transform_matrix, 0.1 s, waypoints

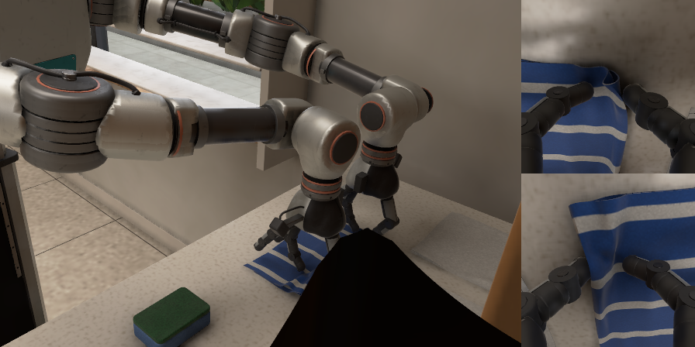R 657 95 26, 0 0 -100, -97 26 0, 22, tips 0 -21 145, 23 95 135, 0 19 146, -23 92 138. L 697 259 25, 0 0 -100, 97 -26 0, 23, tips 0 21 145, 23 -96 135, 0 -19 146, -23 -97 134. Base. Camera 866 -517 535, -40 79 -47, 88 48 5
right matrix: -0.260 -0.966 -0.004 0.657 -0.966 0.260 -0.002 0.095 0.003 0.004 -1.000 0.026; gripper: 0.022; thumb: 0.000 -0.021 0.145; index: 0.023 0.095 0.135; middle: 0.000 0.019 0.146; ring: -0.023 0.092 0.138
left matrix: 0.260 0.966 -0.004 0.697 0.966 -0.260 0.000 0.259 -0.001 -0.004 -1.000 0.025; gripper: 0.023; thumb: 0.000 0.021 0.145; index: 0.023 -0.096 0.135; middle: 0.000 -0.019 0.146; ring: -0.023 -0.097 0.134
base: 0.000 0.000 0.000

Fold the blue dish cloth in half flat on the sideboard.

right matrix: -0.259 -0.966 -0.002 0.677 -0.966 0.259 -0.002 0.091 0.003 0.001 -1.000 0.025; gripper: 0.033; thumb: 0.000 -0.026 0.145; index: 0.023 0.103 0.129; middle: 0.000 0.024 0.147; ring: -0.023 0.097 0.133
left matrix: 0.259 0.966 -0.002 0.718 0.966 -0.259 0.001 0.254 0.001 -0.002 -1.000 0.023; gripper: 0.033; thumb: 0.000 0.026 0.145; index: 0.023 -0.102 0.129; middle: 0.000 -0.024 0.146; ring: -0.023 -0.103 0.129
